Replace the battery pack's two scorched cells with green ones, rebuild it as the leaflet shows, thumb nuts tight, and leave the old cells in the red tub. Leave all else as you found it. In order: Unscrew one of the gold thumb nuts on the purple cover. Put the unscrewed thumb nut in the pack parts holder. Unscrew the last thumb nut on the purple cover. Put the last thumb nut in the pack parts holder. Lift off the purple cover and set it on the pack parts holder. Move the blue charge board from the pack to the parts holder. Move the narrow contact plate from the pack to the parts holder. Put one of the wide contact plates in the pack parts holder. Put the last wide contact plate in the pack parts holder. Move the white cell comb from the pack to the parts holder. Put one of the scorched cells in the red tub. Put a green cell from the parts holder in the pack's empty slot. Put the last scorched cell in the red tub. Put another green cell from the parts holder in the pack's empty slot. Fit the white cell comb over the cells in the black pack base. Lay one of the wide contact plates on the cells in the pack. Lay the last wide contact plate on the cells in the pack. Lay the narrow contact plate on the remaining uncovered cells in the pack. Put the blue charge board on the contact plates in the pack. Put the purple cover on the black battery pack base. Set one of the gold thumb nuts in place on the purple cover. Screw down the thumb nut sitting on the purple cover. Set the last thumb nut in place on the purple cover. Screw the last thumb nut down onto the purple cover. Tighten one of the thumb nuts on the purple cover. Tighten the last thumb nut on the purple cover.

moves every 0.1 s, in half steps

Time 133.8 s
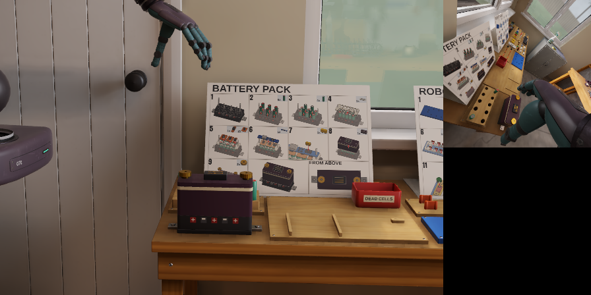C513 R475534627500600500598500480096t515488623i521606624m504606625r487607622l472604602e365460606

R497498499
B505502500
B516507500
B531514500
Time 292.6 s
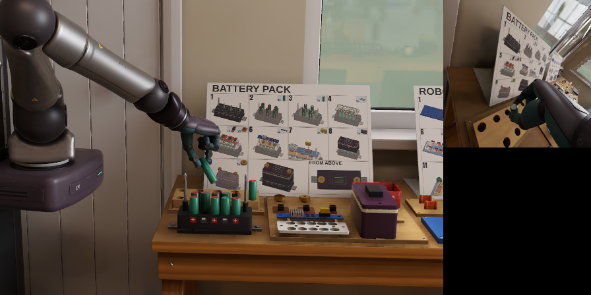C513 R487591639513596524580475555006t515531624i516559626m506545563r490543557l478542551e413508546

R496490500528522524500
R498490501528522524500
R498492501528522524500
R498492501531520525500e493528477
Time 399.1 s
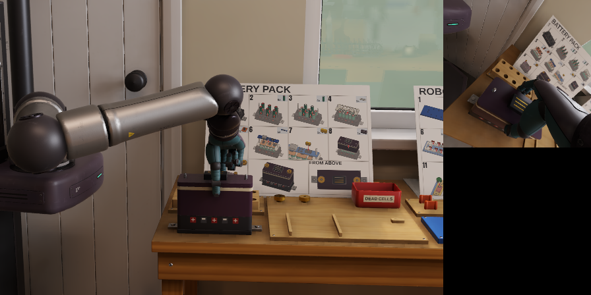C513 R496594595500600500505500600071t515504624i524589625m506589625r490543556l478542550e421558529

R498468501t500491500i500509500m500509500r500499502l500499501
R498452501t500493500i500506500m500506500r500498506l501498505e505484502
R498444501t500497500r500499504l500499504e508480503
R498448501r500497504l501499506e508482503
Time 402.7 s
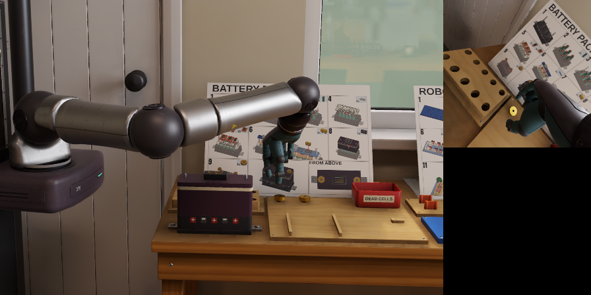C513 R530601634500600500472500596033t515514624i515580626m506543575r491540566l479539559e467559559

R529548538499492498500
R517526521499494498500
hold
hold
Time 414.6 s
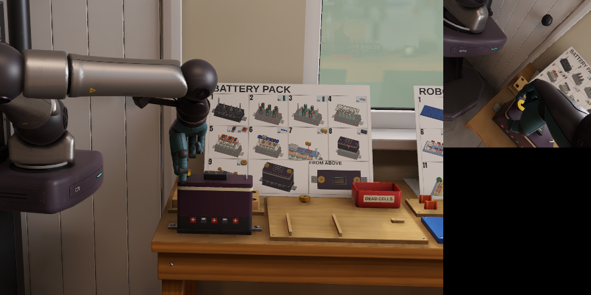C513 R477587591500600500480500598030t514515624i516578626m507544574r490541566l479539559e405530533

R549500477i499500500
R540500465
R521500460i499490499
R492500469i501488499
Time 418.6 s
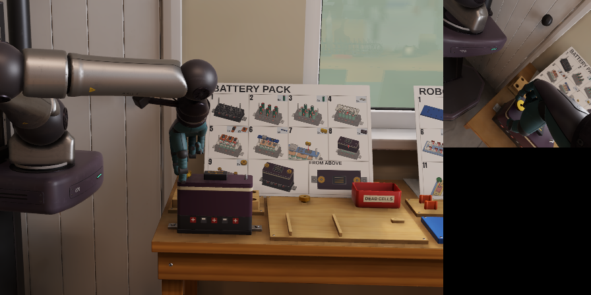C513 R477587591500600500480500598030t514515624i516577625m507544574r490541566l479539559e405529533

hold
hold
Ri499497500
Ri499496500
R501498497
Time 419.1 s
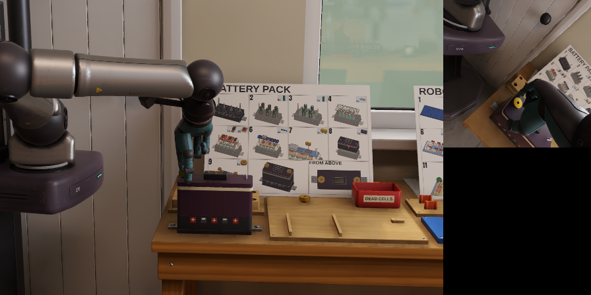C513 R479587592500600500479500598032t514515624i515581626m507544574r490541566l479539559e407529534

R518498487i499495500
R538498475i500494499
R538500464
R524500461i501489499
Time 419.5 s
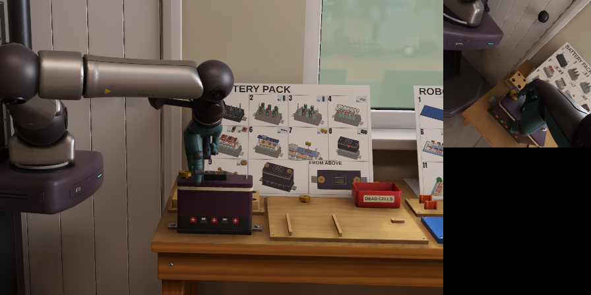C513 R485587588500600500480499598032t514515624i513581625m507544574r490541566l479539559e411530534

R491500469i502489500e485510493
R468496482
R466486496i500502500
R479474501i500505500
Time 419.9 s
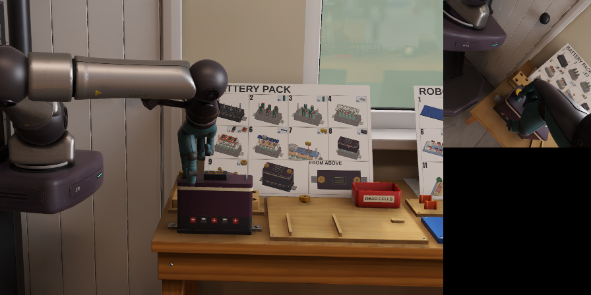C513 R481586584500600500480500598028t514515624i515572625m507544574r490541566l479539559e407531533

R490464519i500506500
R493462533i500506501
R492474531i500502501
R494486519
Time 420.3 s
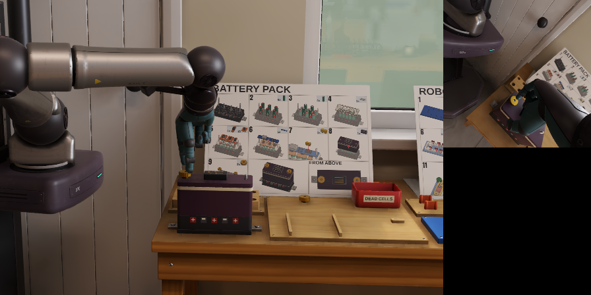C513 R480581589500600500480500598031t514515624i515579626m507544574r490541566l479539559e406527534

Ri500499500
hold
hold
R501476504t501497500i500503500
R510458509
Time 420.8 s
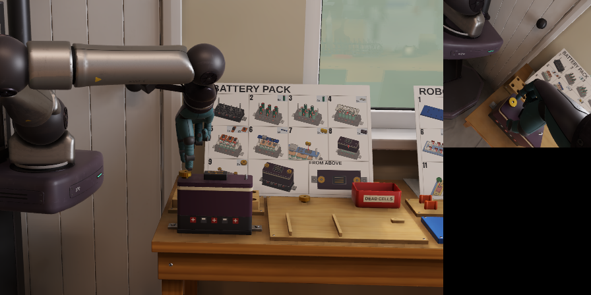C513 R480579589500600500480500598033t515514624i515579626m507544574r490541566l479539559e406527534

R535458525499498498500
R562476545
R586500564500496500500
R595516571500496500500
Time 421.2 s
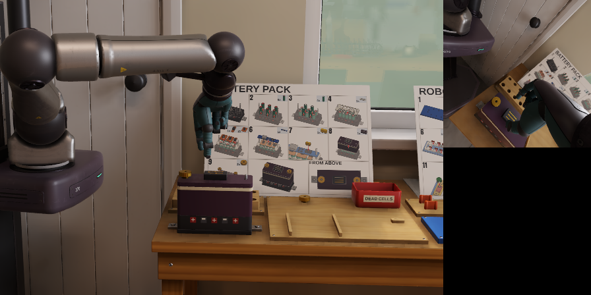C513 R491575597500600500478500598035t515513624i515581626m507544574r490541566l479539559e417524537

R599526574500494500500e625520532
R599530574e621524538
R599532574499496498500e620528545
R599534574499496498500
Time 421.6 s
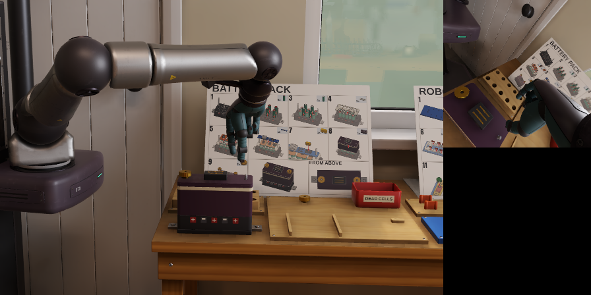C513 R508580609499600500475500597035t515513624i515581626m507544574r490541566l479539559e438528544

R598542572499496498500
R595550569499496498500
R591558566499496498500
R589562565499496498500
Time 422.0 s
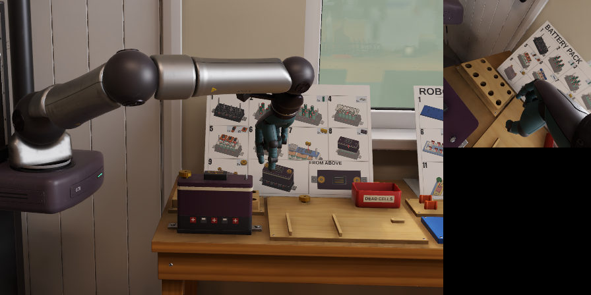C513 R525589621499600500473500596035t515513624i515581626m507544574r490541566l479539559e456534554

R586566564499496498500
R585566562501496497500
R580564559501496497500
R574556553e567558582
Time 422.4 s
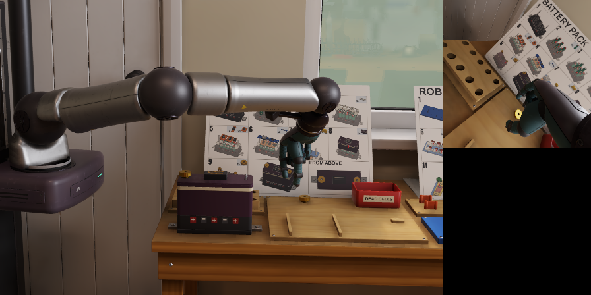C513 R540601632499600500470500596035t515513624i515581626m507544574r490541566l479539559e471542568

R559544542499498498500
R541532529499498498500
R523516517
hold
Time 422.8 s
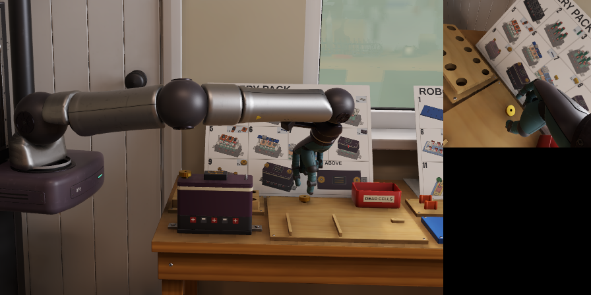C513 R547606637500600500469500595035t515513624i515581626m507544574r490541566l479539559e478549578

hold
R497500499
hold
R497502499t500506500i500495500
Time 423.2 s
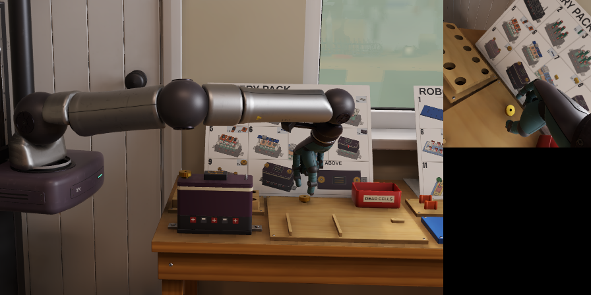C513 R547606637500600500469500595035t515513624i515581626m507544574r490541566l479539559e478549579

R498514501
R498528501i500495500
R499534503t500504500i500494500
R498530501t500504500i500494500
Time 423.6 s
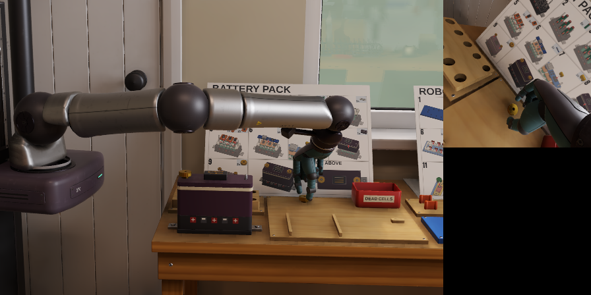C513 R548611638500600500469500595024t515519624i515573626m507544574r490541566l479539559e479551579

R498520501i500494500
Rt500504500i500494500
Rt500504500i500494500
Rt499504500i500494500
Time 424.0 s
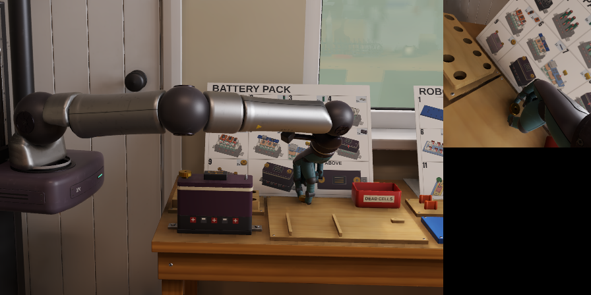C513 R548613638500600500469500595016t516524624i515566626m507544574r490541566l479539559e479552579

Rt499504500i500493500
Rt500505500i501493500
Rt500501500i500496499
Rt500506498i501492497m500500499
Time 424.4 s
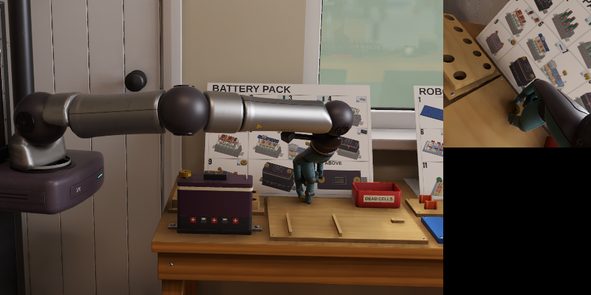C513 R548613638500600500469500595013t515525625i515563626m507544574r490541566l479539559e479552579

Rt501512497i502487496m500500497r500500497l500500497
Rt501514497i502487496
Rt502511497i502490497m500500497r500500497l501500497
R497494499m500500497r500500497l501501498
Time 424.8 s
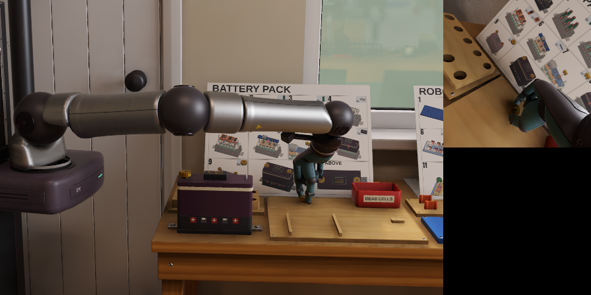C513 R548613638500600500469500595012t515526624i516561626m507544570r490540562l479539556e479552579

R497476497m500500497l501501498
R493452492m500500497r500500497l500500498
R479434478500492500500t502511498i501489497m500500497l500500498
R463426458500486500500m500500497r500501497l500500498
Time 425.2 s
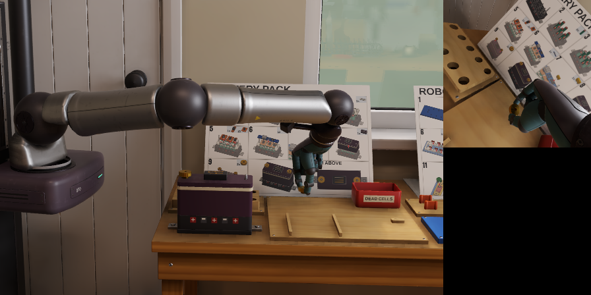C513 R546605636500600500467500595012t515526624i516561626m507544567r490540559l479540553e478549577

R445428440500478500500t502512497i501489496m500500497l500501498e469466452
R435432424500474500500t502513497i502488496m500500497r500501498
R428436416500470500500t502515496i502487495m500501498r500501498l500501499
R426436412501470502500l500501499
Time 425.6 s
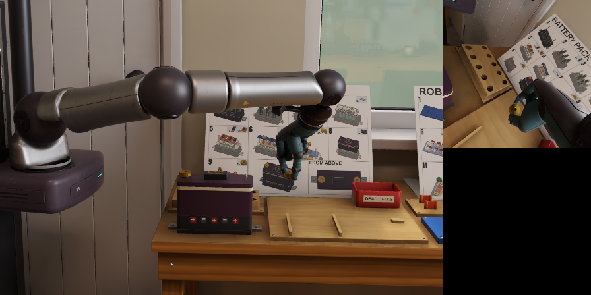C513 R535594623501600500453500588012t515526624i515561625m507545563r490542557l478541551e471542568

R424436413501470502500r500501499
R424438413499470503500r500501499
R422440412498468501500e447472451
R423444414501468502500
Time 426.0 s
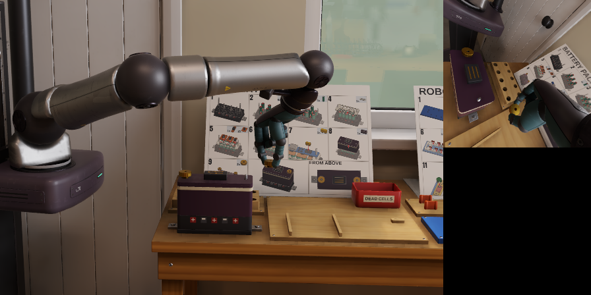C513 R522583608501600500438501578012t515527624i515561625m507545563r490543556l478542551e461535559

R424456413501468502500
R431472419501470502500e446462469
R448500441498478501500e460470479
R468522465e476486488
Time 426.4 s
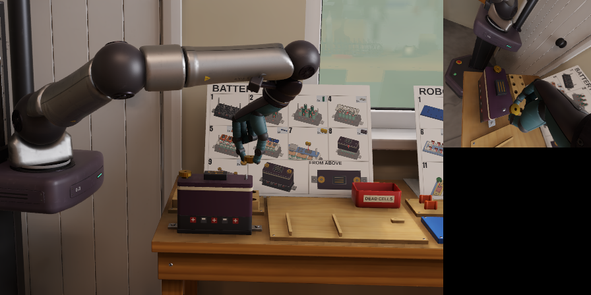C513 R512579596501600500427500568012t515527624i515561625m507545563r490543556l478542551e452530552

R486526486
hold
R497504499
hold
R498500501
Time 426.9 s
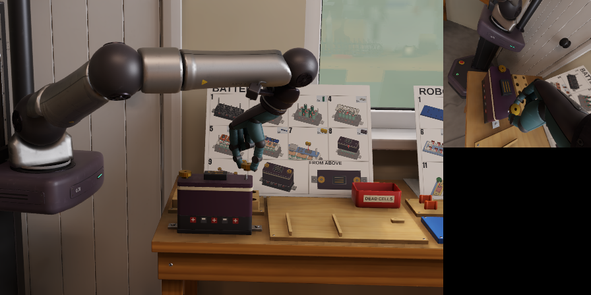C513 R511583594500600500426500567012t515527624i515561625m507545563r490543556l478542551e451530551

hold
R497504503
R494508502
R494510502
R498508501
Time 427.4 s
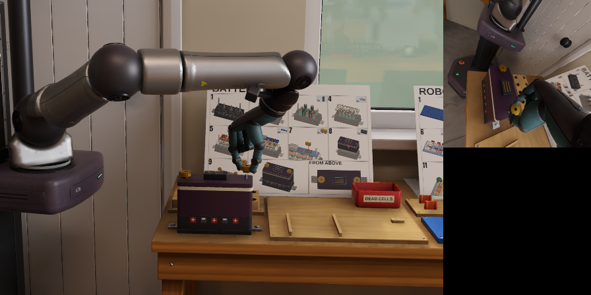C513 R510584595500600500426500567012t515527624i515561625m507545563r490543556l478542551e450531551

R499506503
hold
R496500501
R494500500
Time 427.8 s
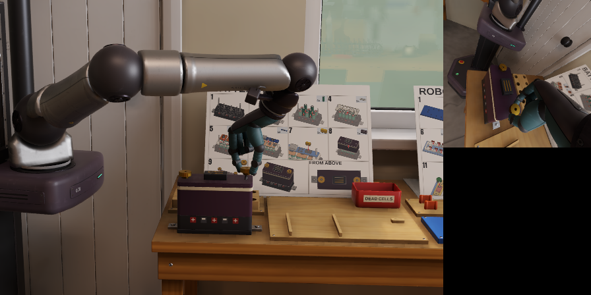C513 R510585595500600500426500567012t515527624i515561625m507545563r490543556l478542551e451531551

R495500498
hold
R499500498
R500502500
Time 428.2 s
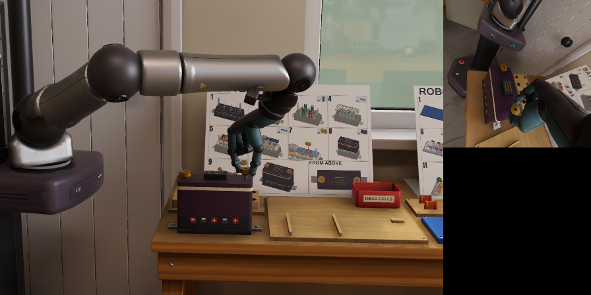C513 R510585595500600500426500567012t515527624i515561625m507545563r490543556l478542551e450531550

R499504503
R499508503
R498510501500510500500
R498506501500542500500
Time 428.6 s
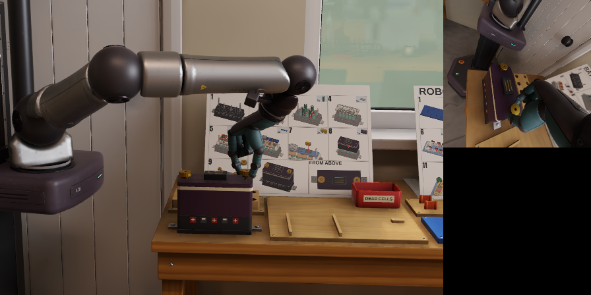C513 R510586595500600500426500568012t515527624i515561625m507545563r490543556l478542551e450532550

R498502501502574499500
R498500501500596500500e422478459
R497500499502594499500
R497494499502566499500
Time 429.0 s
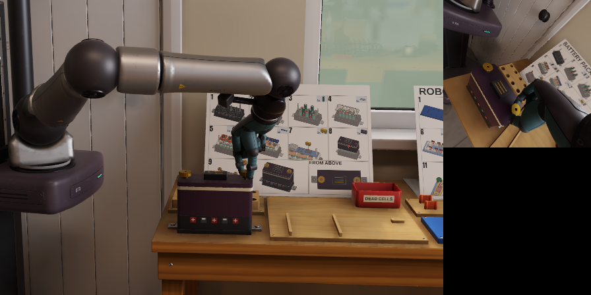C513 R510587595500600499466501594011t514527624i515561625m507545563r490543556l478542551e440528544

R497490499
R498490501
Rt505514496i502487496
R498492501500500500500
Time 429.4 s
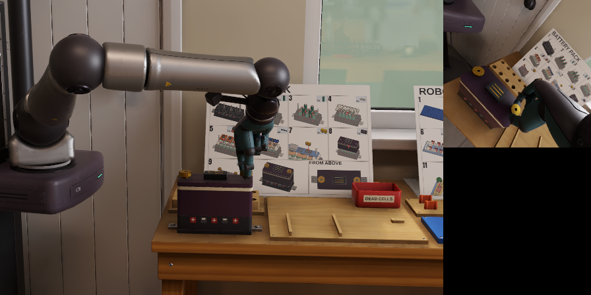C513 R510586595500600500480500598011t514527624i515561625m507545563r490543556l478542551e436527543

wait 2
R498496501t503512497i502488496
R498498501t501505499i501495499
R499500498t500499500i500501500
R499502498t500497500i500503500
R500504496t500495500i500504500
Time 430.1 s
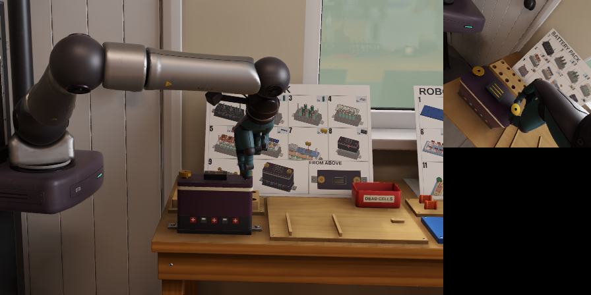C513 R510586595500600500479500598014t515526624i515564626m507545563r490543556l478542551e436527543

R500504496t500487500i500515499m500498503r500500503l500499503
R502504493t500491500m500499503r500499504
R501502491i500509500m500498507r500498507l501498506
R501502487m499499507l500499503
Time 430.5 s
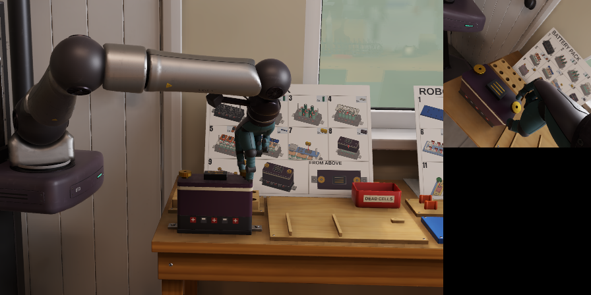C513 R511587593500600500479500598030t515516624i515578625m507544567r490541560l478540555e436527543

R504502483m499500506r500501503l500500503
R520500473m500501504r500500502l500500502
R537500462r500500502
R538498458m500500501r500499502
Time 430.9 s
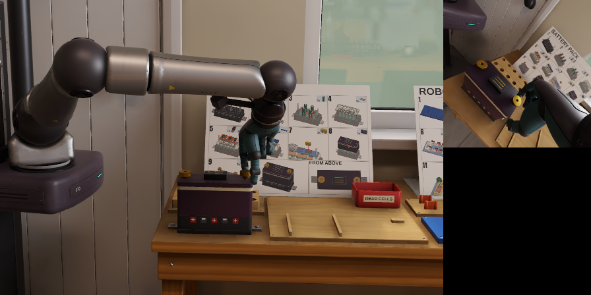C513 R514587590500600500479500598033t515515624i515584626m506544574r490541564l478540558e438529543

R522500455i500493500l501500501
R492500467i500490500
R463500482i501490499r500500501
R446498503
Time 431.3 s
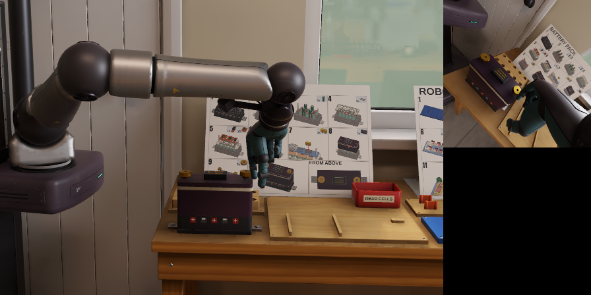C513 R516587584500600500480500598029t515515624i514575625m506543574r490540566l479540559e438529543

R438500523
R452500537i501505501l500499501e470492490
R474502544i500509502e490496497
R504500533i500509501
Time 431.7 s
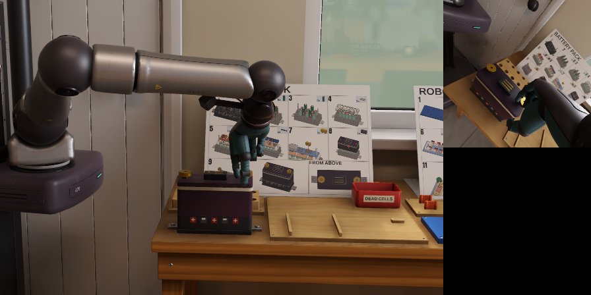C513 R508587587500600500480500598027t515516624i516572625m506543574r490541566l479539560e432527541

R527500515i500504500
R543498494i499502500
R549498477
R542498465
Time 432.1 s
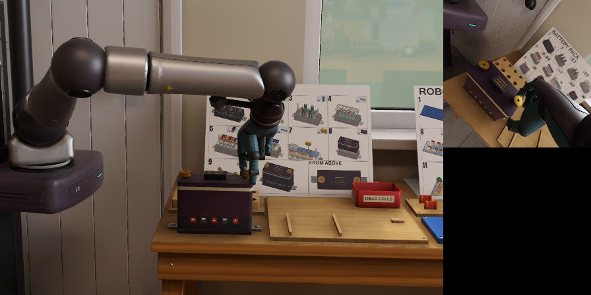C513 R512587590500600500479500598033t515516624i516584625m506543574r490541566l479539560e438529543

R523500459i500491500
R492500467i501488500
R465500481i502488500
R448498503i502491500
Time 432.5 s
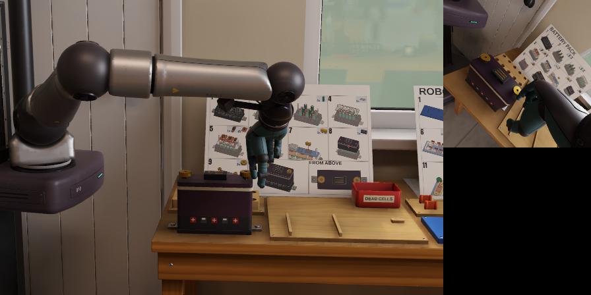C513 R515587584500600500480500598029t515515624i514575625m506543574r490541566l479539560e438529543

R440500523i502498500
R453500539i501504500
R473500542i500508501e489494498
R504500533i500509501e512504504
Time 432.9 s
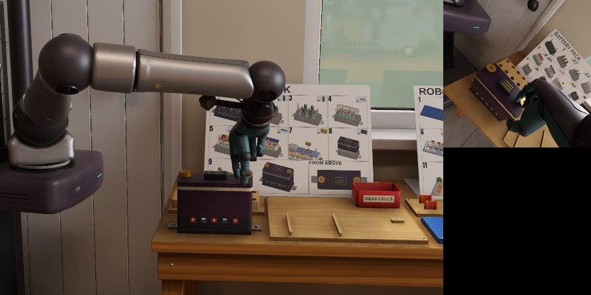C513 R508587587500600500480500598027t515516624i516571625m506543574r490541566l479539560e432526541

R527500515i499505500
R545500494i499503500
R549500477
R542498463
